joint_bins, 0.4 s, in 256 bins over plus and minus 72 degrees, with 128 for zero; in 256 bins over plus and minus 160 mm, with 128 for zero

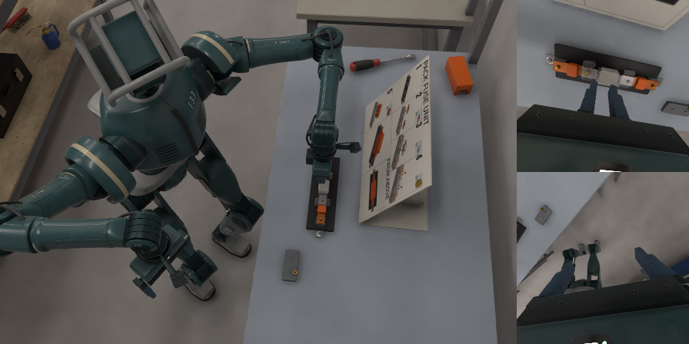R joints -17 129 39 106 -50 93 -143, 373 -297 333, 0 0 -100, 0 -100 0, 110. L joints 84 51 -88 111 -94 90 -91, 426 208 88, 0 0 -100, 48 -88 0, 22. Torso joints 405. Base. Camera 829 -428 1392, -37 35 -86, 78 62 -8

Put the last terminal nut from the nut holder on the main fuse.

128 128 128 128 128 128 128 255 129 108 128 116 128 128 200 50 128 128 128 128
